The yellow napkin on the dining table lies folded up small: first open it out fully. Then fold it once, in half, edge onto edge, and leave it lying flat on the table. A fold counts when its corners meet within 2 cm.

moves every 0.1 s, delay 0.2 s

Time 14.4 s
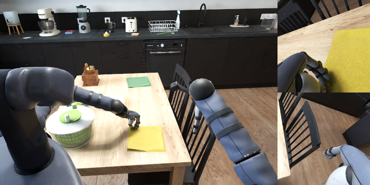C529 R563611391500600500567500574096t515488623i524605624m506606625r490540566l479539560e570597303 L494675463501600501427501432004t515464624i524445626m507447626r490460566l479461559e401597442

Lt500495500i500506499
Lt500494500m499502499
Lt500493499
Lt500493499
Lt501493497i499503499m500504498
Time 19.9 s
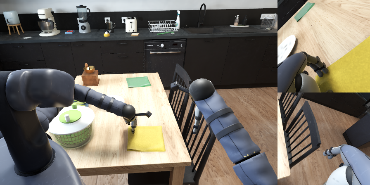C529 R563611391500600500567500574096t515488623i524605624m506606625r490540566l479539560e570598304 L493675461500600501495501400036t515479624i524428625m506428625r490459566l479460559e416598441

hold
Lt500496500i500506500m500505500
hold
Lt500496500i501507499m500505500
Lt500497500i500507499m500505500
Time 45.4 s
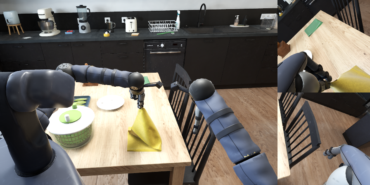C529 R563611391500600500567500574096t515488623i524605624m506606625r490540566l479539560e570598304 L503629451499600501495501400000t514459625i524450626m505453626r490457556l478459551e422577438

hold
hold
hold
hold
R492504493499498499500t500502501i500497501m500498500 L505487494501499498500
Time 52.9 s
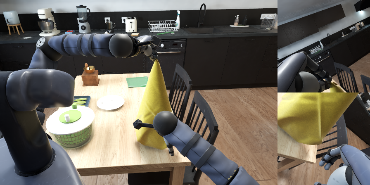C529 R534631379516598494535500594034t515522624i524572625m506571625r490540567l479539560e570606302 L516554429543578545479557420000t514459625i524450626m505453626r490457556l478459551e417544421

L490481502506517500500
L490482501506517500500e473510507
L490484501506517500500
L490486501505517499500
L492490502505516499500
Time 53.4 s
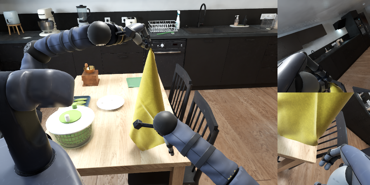C529 R534631379516598494535500594034t515522624i524572625m506571625r490540567l479539560e570606302 L511543429556574537457564437000t514459625i524450626m505453626r490457556l478459551e402549426

L493493502505515500500
L496496501503510500500
hold
hold
hold
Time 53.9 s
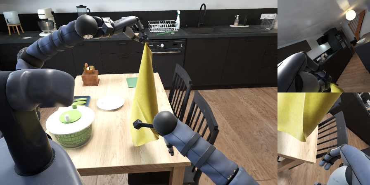C529 R534631379516598494535500594034t515522624i524572625m506571625r490540567l479539560e570606302 L507538430565571528442569456000t514459625i524450626m505453626r490457556l478459551e393556429

hold
hold
hold
L500500500
hold
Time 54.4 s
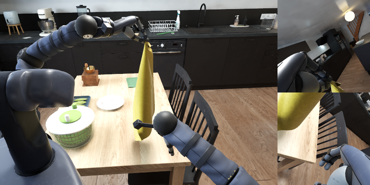C529 R534631379516598494535500594034t515522624i524572625m506571625r490540567l479539560e570605302 L507538430565571527442569457000t514459625i524450626m505453626r490457556l478459551e393556430

hold
hold
hold
hold
hold
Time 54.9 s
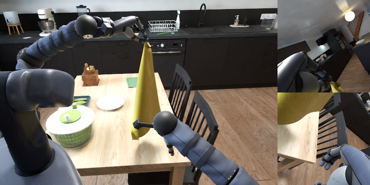C529 R534631379516598494535500594034t515522624i524572625m506571625r490540567l479539560e570605302 L507538430565571527442569457000t514459625i524450626m505453626r490457556l478459551e393556430

hold
hold
hold
hold
hold
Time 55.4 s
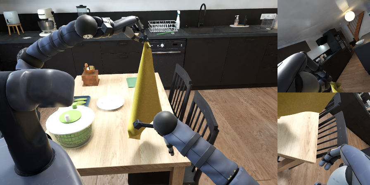C529 R534631379516598494535500594034t515522624i524572625m506571625r490540567l479539560e570605302 L507538430565571527442569457000t514459625i524450626m505453626r490457556l478459551e393556430

hold
hold
hold
hold
hold
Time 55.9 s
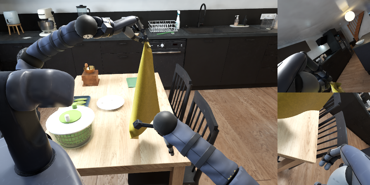C529 R534631379516598494535500594034t515522624i524572625m506571625r490540567l479539560e570605302 L507538430565571527442569457000t514459625i524450626m505453626r490457556l478459551e393556430

hold
hold
hold
hold
hold
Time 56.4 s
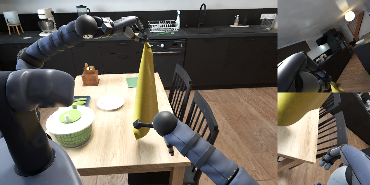C529 R534631379516598494535500594034t515522624i524572625m506571625r490540567l479539560e570605302 L507538430565571527442569457000t514459625i524450626m505453626r490457556l478459551e393556430

hold
hold
hold
hold
hold
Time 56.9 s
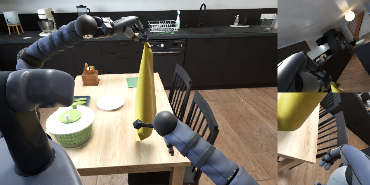C529 R534631379516598494535500594034t515522624i524572625m506571625r490540567l479539560e570605302 L507538430565571527442569457000t514459625i524450626m505453626r490457556l478459551e393556430

hold
hold
hold
hold
hold
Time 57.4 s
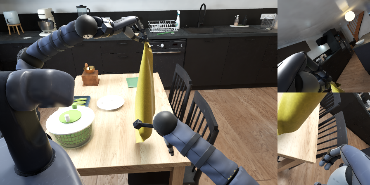C529 R534631379516598494535500594034t515522624i524572625m506571625r490540567l479539560e570605302 L507538430565571527442569457000t514459625i524450626m505453626r490457556l478459551e393556430

hold
hold
hold
hold
hold
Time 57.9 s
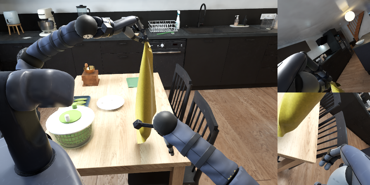C529 R534631379516598494535500594034t515522624i524572625m506571625r490540567l479539560e570605302 L507538430565571527442569457000t514459625i524450626m505453626r490457556l478459551e393556430

hold
hold
R501500501502501505500 L499500500502507500500
R502499503505502510500 L498500501503515501500
R503500504507503512500 L498500502504518501500
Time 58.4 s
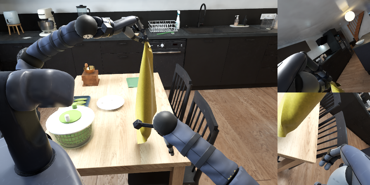C529 R534631379516598494535500594034t515522624i524572625m506571625r490540567l479539560e570605302 L507538430565571527442569457000t514459625i524450626m505453626r490457556l478459551e393556430

R503500504507503512500 L498500502504518500500e492513505
R503500503506503513500 L498499501503518500500
R503499503506503512500 L498499501503517500500
R502500503506503512500 L499500501504517500500
R503501504507503512500 L499500502504518500500
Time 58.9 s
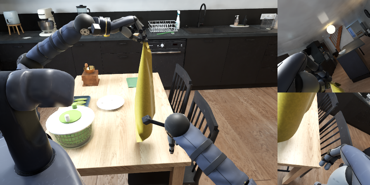C529 R534631381495600504540499592034t515522624i524572625m506571625r490540567l479539560e571610294 L507538430570571512432570480000t514459625i524450626m505453626r490457556l478459551e389563432

R503501504507503512500 L499499501504518500500
R503501503506503512500 L499500501504518500500
R502500503506503512500 L499500500504518501500
R502501503506503512500 L500500501504518501500
R503501503507503512500 L500500501504518500500e520505503
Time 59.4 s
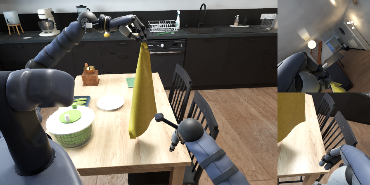C529 R535631384474595515545498589034t515522624i524572625m506571625r490540567l479539560e571615286 L506538430570571494430571508000t514459625i524450626m505453626r490457556l478459551e394571436

R503501503507503512500 L500500501503517500500
R502501503507503512500 L499499501504517501500
R502501503506503512500 L499500501504518501500
R503501503506503512500 L500500501504518500500
R502501503506502511500 L500500500503516500500
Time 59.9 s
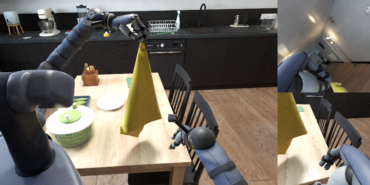C529 R535631386456586527550498587034t515522624i524572625m506571625r490540567l479539560e570620279 L506538429566572478435569532000t514459625i524451625m505453626r490457556l478459551e405574438

R501501502504501507500 L500500499502510500500
hold
L499499500
hold
hold
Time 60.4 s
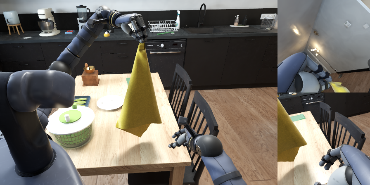C529 R536631388443574535553500585034t515522624i524572625m506571625r490540567l479539560e568623275 L505538429558574466446566552000t514459625i524451625m505453626r490457556l478459551e415574438

hold
hold
hold
hold
hold
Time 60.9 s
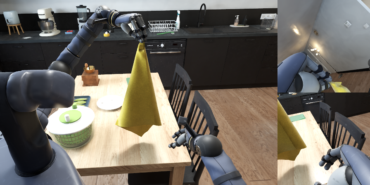C529 R536631388443574535553500585034t515522624i524572625m506571625r490540567l479539560e568623275 L505538429558574466445566551000t514459625i524451625m505453626r490457556l478459551e415573438

hold
hold
hold
hold
hold
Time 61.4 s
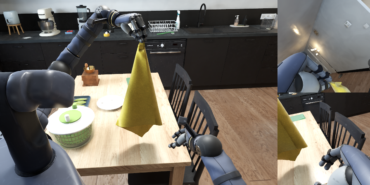C529 R536631388443574535553500585034t515522624i524572625m506571625r490540567l479539560e568623275 L505538429558574466445566551000t514459625i524451625m505453626r490457556l478459551e415573438

hold
hold
hold
hold
hold
